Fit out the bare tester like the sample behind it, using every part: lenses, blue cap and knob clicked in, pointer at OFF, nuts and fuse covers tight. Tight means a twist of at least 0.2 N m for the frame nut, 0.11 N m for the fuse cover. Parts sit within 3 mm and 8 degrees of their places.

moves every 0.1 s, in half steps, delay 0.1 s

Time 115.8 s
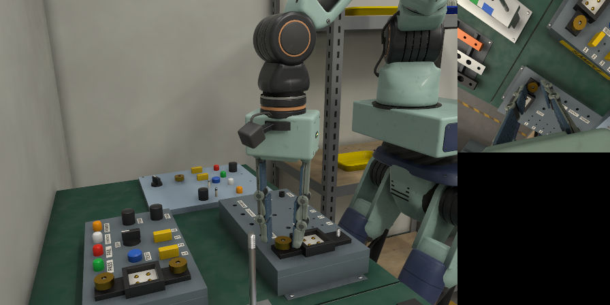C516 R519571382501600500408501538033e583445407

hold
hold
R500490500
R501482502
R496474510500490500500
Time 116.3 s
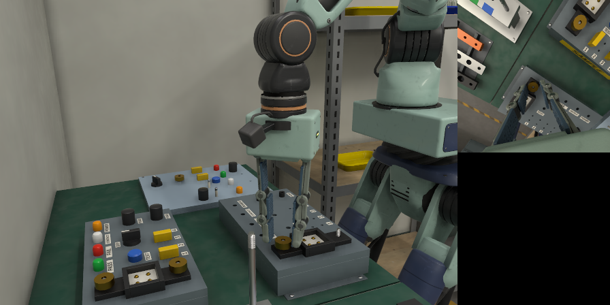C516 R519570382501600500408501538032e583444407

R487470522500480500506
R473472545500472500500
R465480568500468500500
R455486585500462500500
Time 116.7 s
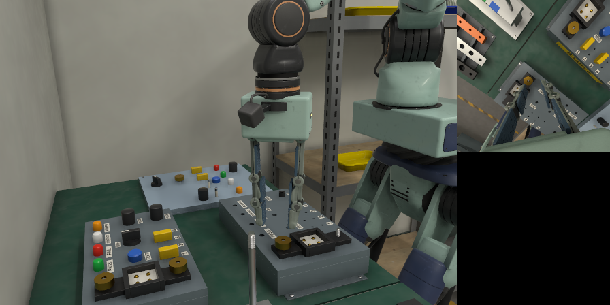C516 R516564387501600500403501526039e582440412

R449488592500458500500
R448492596500454500500
R448496596500452500500
R449498598502450499500
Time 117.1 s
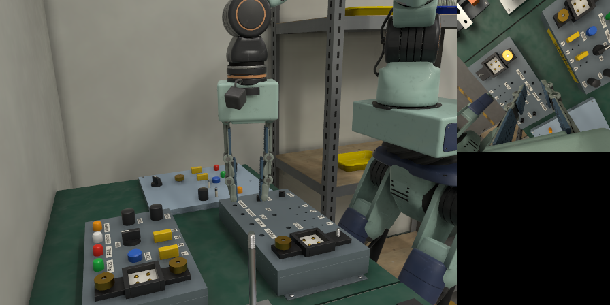C516 R506562406501600500400501495038e572435422

R448498596502446499500
R448500596500444500500
R449504598500442500500
R452506599500442500500
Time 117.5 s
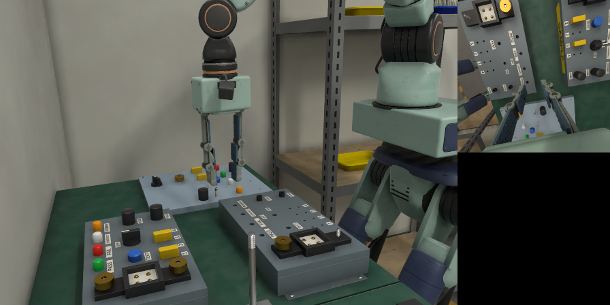C516 R495561427501600500410501457038e561433433

R452508595501442502500e456508546
R453506597501440502500
R454506594500440500500
R452510595500442500500
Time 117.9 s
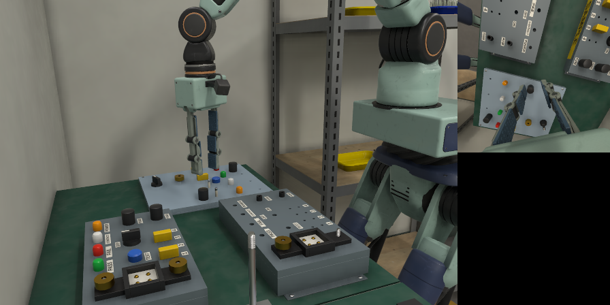C516 R485563448500600501437501422038e551435445

R452518595501444502500
R452520595501442502500
R453520592500444500500
R456524583500448500500
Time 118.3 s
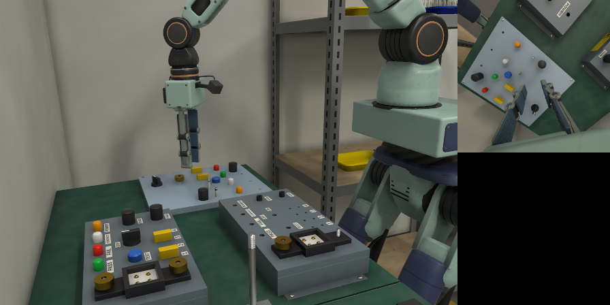C516 R475566469500600501476501403038e541440458

R464526566501450502500
R474526547501452502500
R482522531501456502500
R489520515501460502500
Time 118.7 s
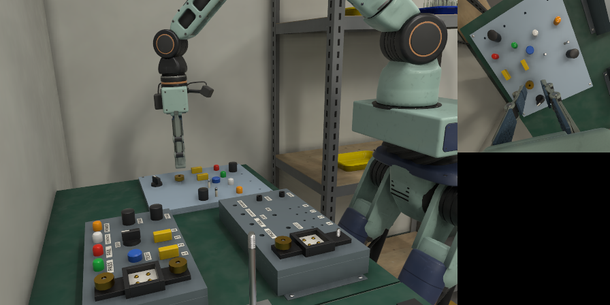C516 R467571484500600501514501401038e533447469

R492516507501462502500
R497512503500468500500
R500508500500474500500
R501504502
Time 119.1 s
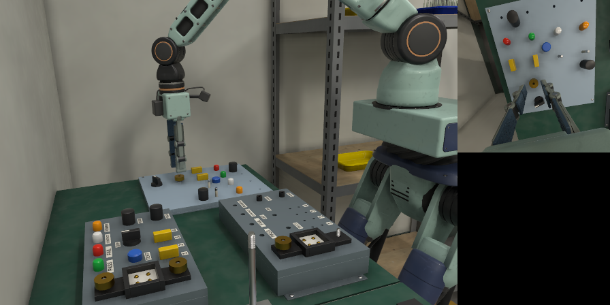C516 R466575486500600501542501409038e531449473

hold
R500500500500500500500
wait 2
R500506500
R500512500
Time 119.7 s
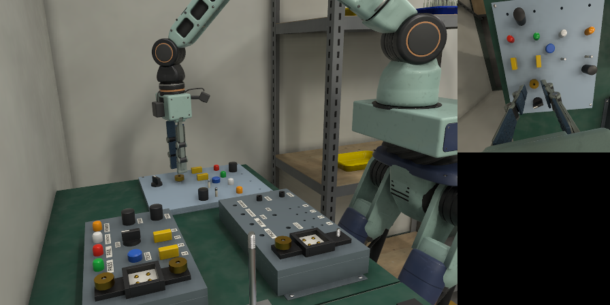C516 R466576487500600501547501412038e531449474

R499518498
R501518497
R502518499500498500500
R502514499
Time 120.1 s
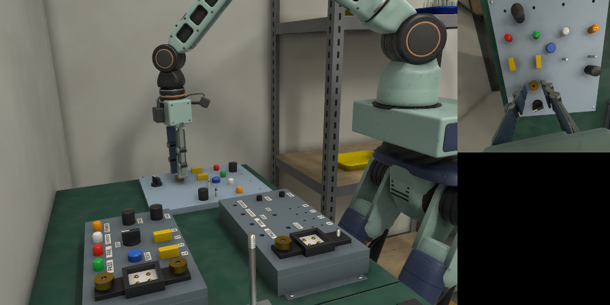C516 R466579486500600501547501412038e530451474

R500508500
hold
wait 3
R500500500500500500462
hold
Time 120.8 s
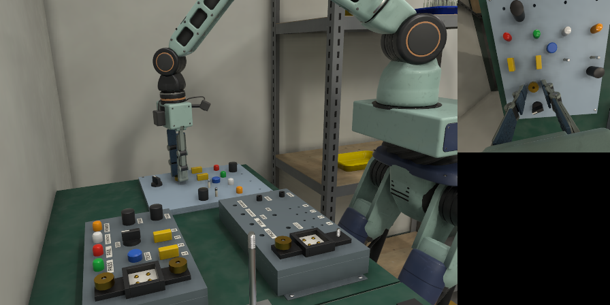C516 R466581486500600501548501412038e529452474

hold
hold
hold
hold
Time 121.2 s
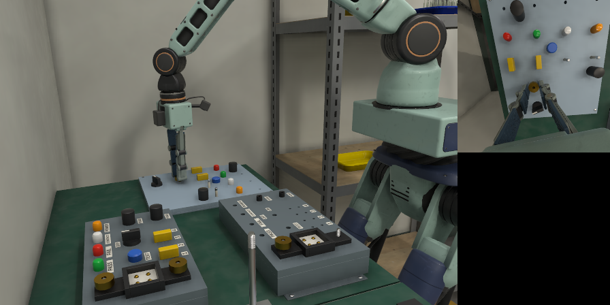C516 R466581486500600501548501412025e529452474

hold
hold
R500490500500496500500
R504480499500488500500
R512464487500474500500
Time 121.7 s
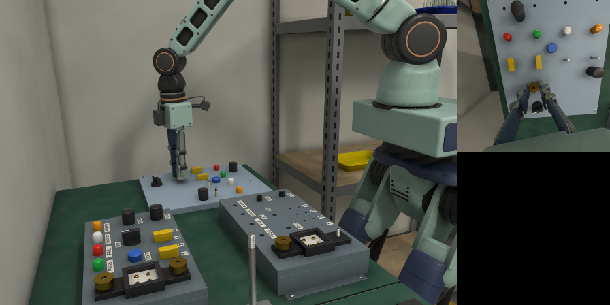C516 R466581486500600501548501412024e529452474

R525456471500460500500
R539454448500450500500
R551458430500444500500
R560464420499436498500
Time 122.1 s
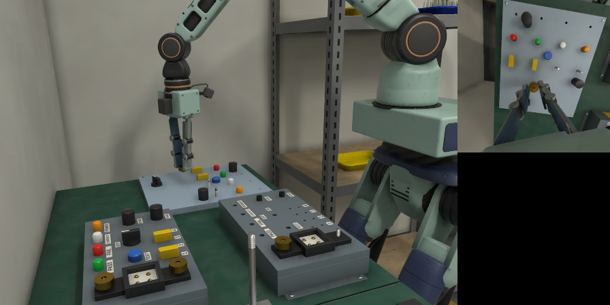C516 R471572480499600501571501429024e536443474

R565468415499430498500
R566474417499426498500
R566478417499422498500
R568482418499420498500
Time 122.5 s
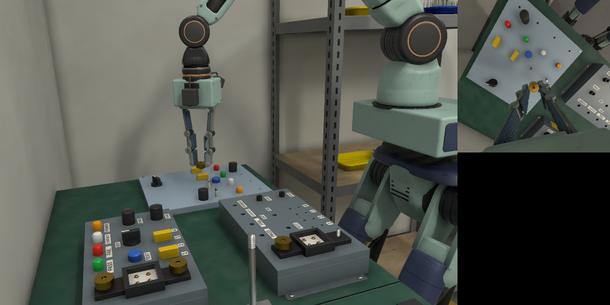C516 R485565462498600500597502474024e547433470

R571486415499416498500e539474480
R572490417500414500500e535480479
R570494418500414500500
R570496418499410498500
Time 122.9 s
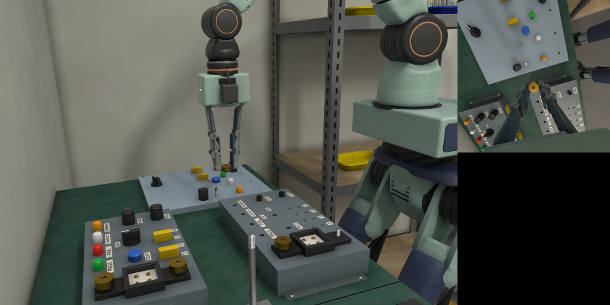C516 R500561445499600499593502536024e555427466

R571494413499410498500
R572494411499412498500
R572494412499414498500
R571500415499416498500
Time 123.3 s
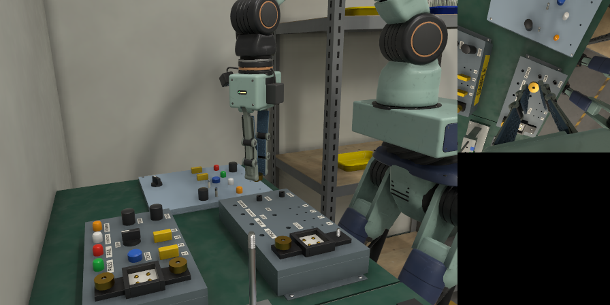C516 R515560426499600499550501587024e560424463

R572504412500416500500
R571506413500420500500
R567506415499426498500
R560508424499432498500
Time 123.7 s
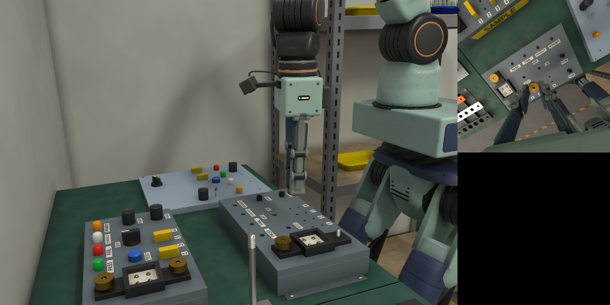C516 R530561407500600500489500599024e561425456

R554512435497434499500
R539514452497440499500
R524514469497448499500
R514516481499458498500
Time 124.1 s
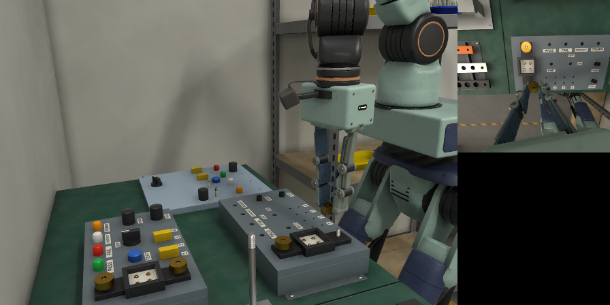C516 R541563393500600500442500582024e557429450

R507516491500470500500
R503514497500484500500
R500510500
hold
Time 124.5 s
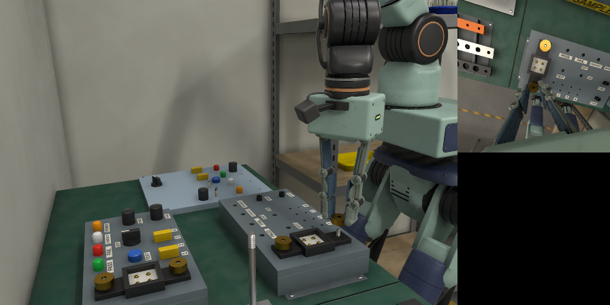C516 R543566390501600500424501565024e554432448

hold
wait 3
R500502500
R501504502
R501506502
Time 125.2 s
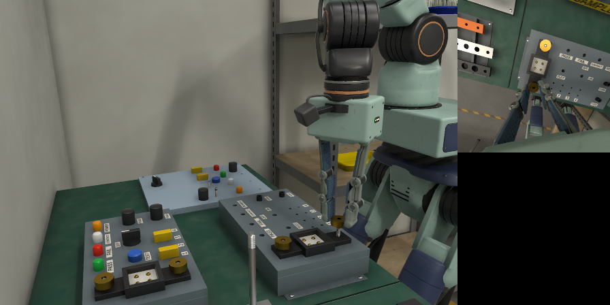C516 R543567390501600500425501566024e553432448

R500508500
R500510500
R500510500
R498510501
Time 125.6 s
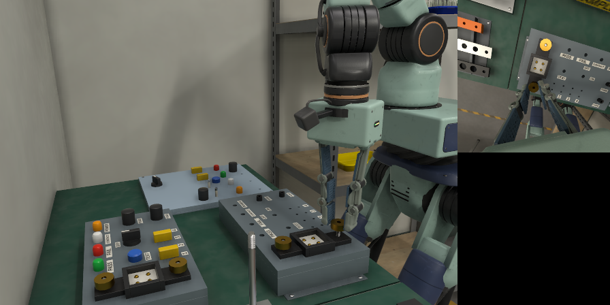C516 R543569390501600500425501566024e553433447

R498508501
hold
hold
hold
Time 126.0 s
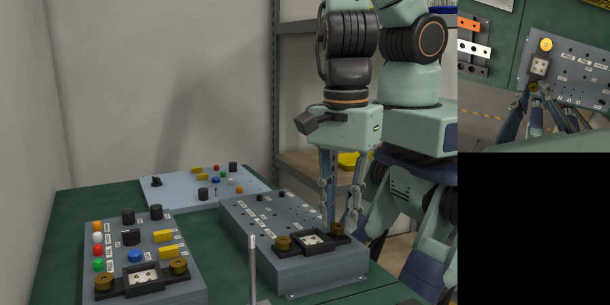C516 R543570390501600500425501566024e552434446

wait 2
R498502501500530500500
R499502503500564500500
R499502503500588500500
R499502503500604500500
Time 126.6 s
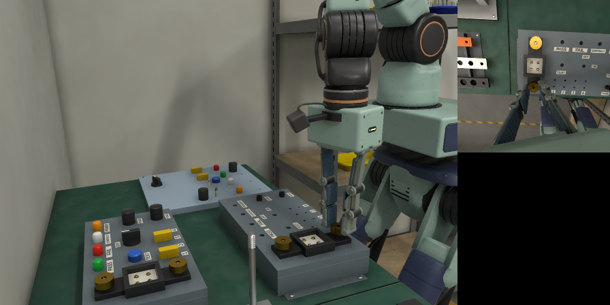C516 R543570390501600499448501586024e554433445

R499502503500608500500e536488472
R499502503500610500500
R499502503501608502500
R499504503503608501500
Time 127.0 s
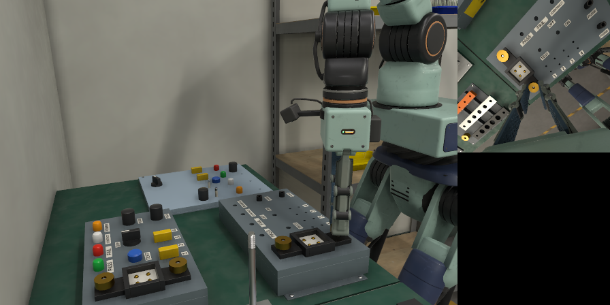C516 R543570391501600498526501597024e561430440

R499504503502610499500
R499504503500610500500
R501504502502610499500
R500504500502610499500
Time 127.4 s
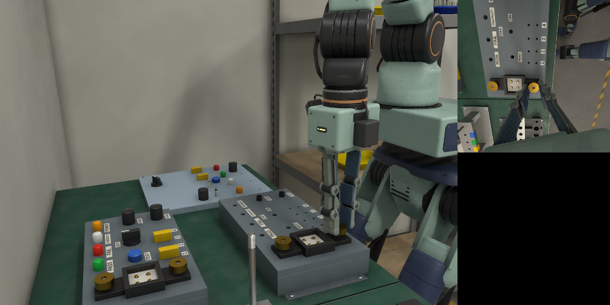C516 R544570390500600498588501548024e567429436

R500504500502610499500
R500504500502612499500
R500504500502610499500
R501504502500608500500
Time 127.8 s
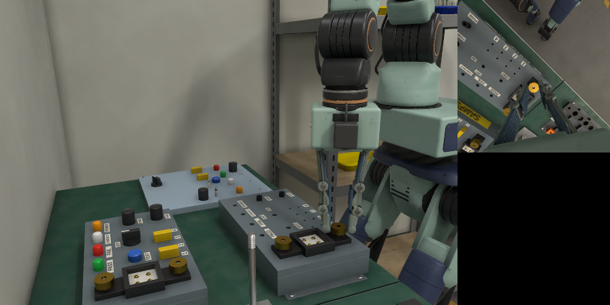C516 R544570390499600500595501468024e572429432

R501504502500608500500
R501504502500610500500
R501504502500610500500
R501504502500608500500e533508474
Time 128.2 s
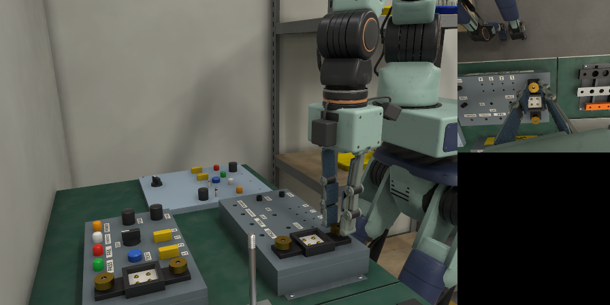C516 R544570389499600500542501409024e578429428

R500504500500610500500
R500504500500608500500
R500504500500608500500
R501504502500608500500
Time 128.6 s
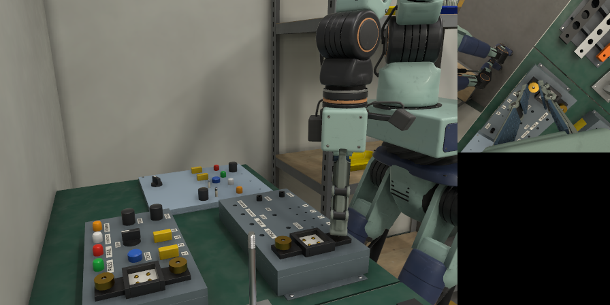C516 R543570389500600501463501407024e585430423

R501504502500610500500
R501504502500608500500
R501504502500610500500
R501504502502608499500
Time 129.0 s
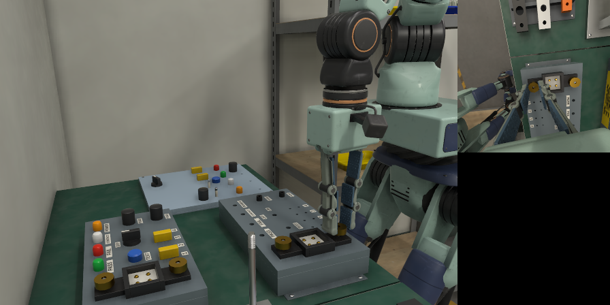C516 R543570389501600500407501463024e591432418

R500504500502610499500
R500504500502606499500e539524467
R500504500500594500500
R501504502500578500500
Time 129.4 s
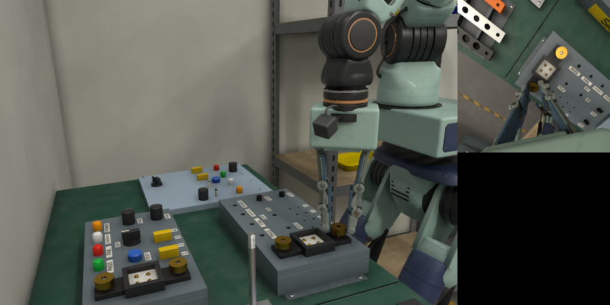C516 R543570390501600500409501541024e599436413

R500504500502548499500
hold
R501504502500502500500
hold
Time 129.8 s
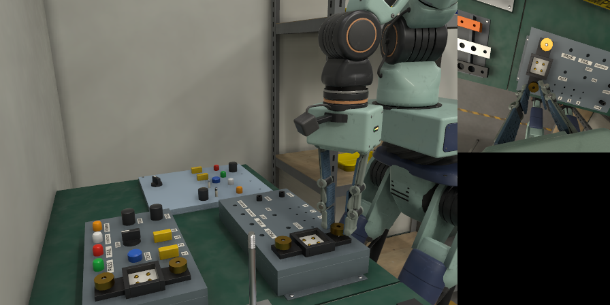C516 R543570390501600500424501565024e602438410

hold
R500504500500500500515
R500504500500500500508
hold
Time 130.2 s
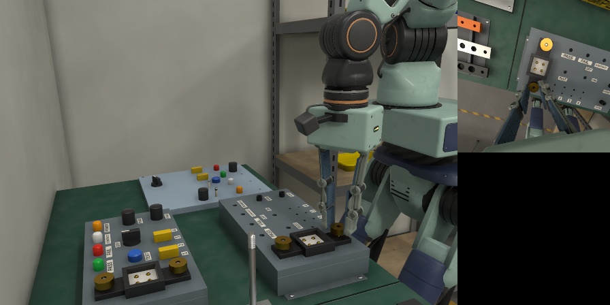C516 R543571390501600499424501565028e602438410

R500500500
R500500500500494500500
R500500500500468500500
R500500500500438500500
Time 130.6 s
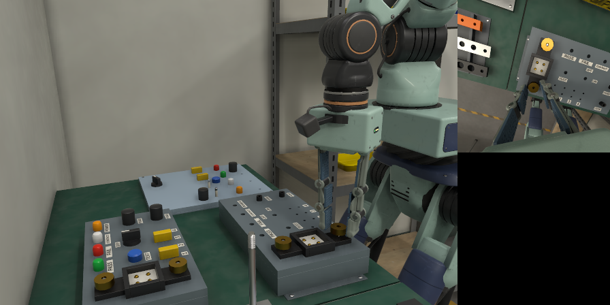C516 R543571390501600500421501562033e602438410

R500500500500412500500
R500500500500400500500
R500498500500394500500
R500498500500392500500
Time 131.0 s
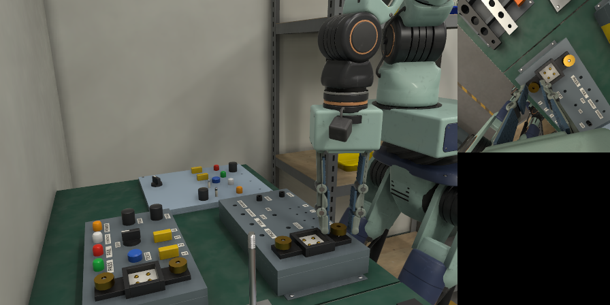C516 R543571390501600500400501499033e596435414

R500500500500392500500
R500500500500392500500
R500498500500394500500
R500498500500392500500
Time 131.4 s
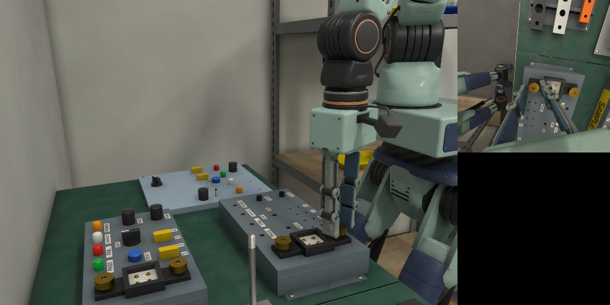C516 R543571389500600501432501427033e589431419

R500500500500392500500
R500500500500394500500e476496516
R500500500502394499500
R500498500502392499500
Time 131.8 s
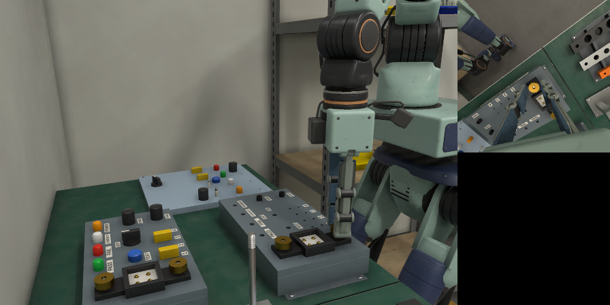C516 R544571389499600501506501400033e583430424

R498500501499390498500
R500500500499392498500
R500500500500392500500
R500500500500394500500
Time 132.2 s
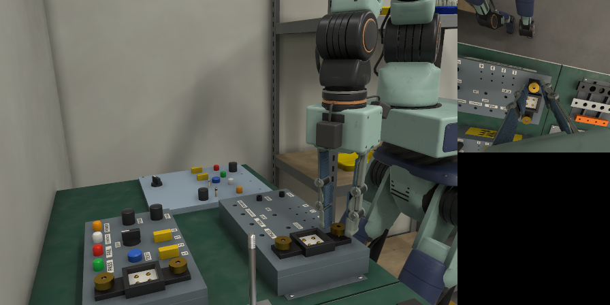C516 R544571390499600500577501437033e577429428

R501500502500392500500
R501500502500392500500
R500500500500394500500
R500500500500392500500
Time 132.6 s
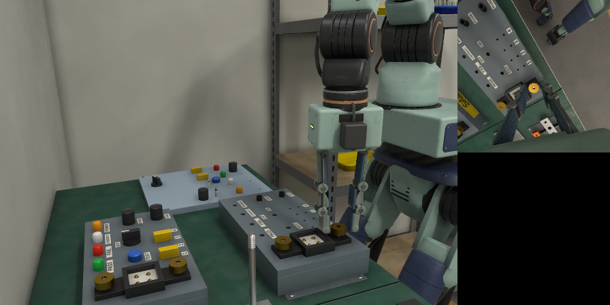C516 R544570391499600500599501514033e571429433

R500500500500394500500
R501500502500392500500
R500500500500392500500e476504516
R500500500500392500500
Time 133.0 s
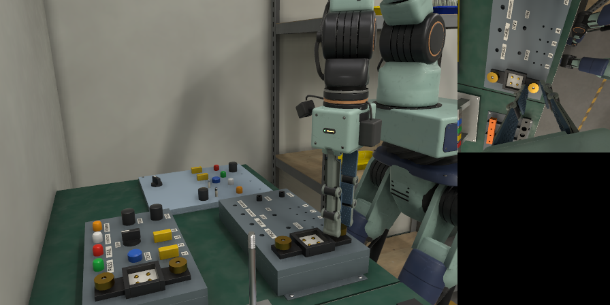C516 R544570391499600499558501581033e565429437

R499500498500394500500
R500500500500392500500
R500498500500392500500
R502498499500394500500
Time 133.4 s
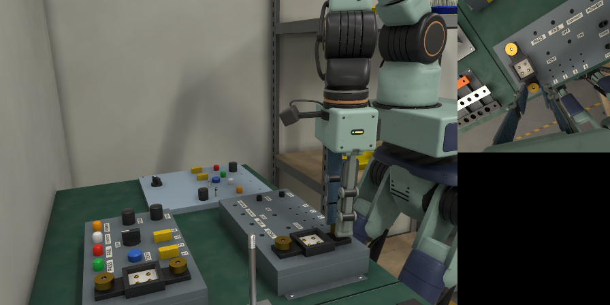C516 R543570391500600499481501598033e559431441

R499500498500406500500
R500500500502424499500
R500500500500456500500
R500500500500484500500
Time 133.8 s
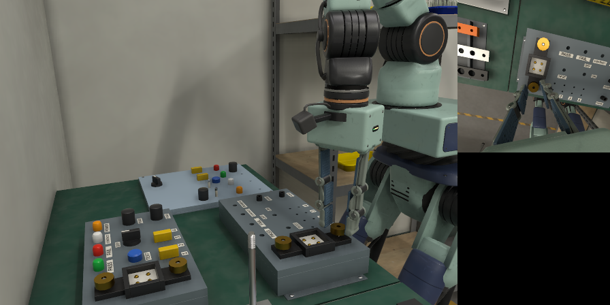C516 R542570390501600500426500567033e553433446

hold
hold
hold
hold
R500502500499502498467
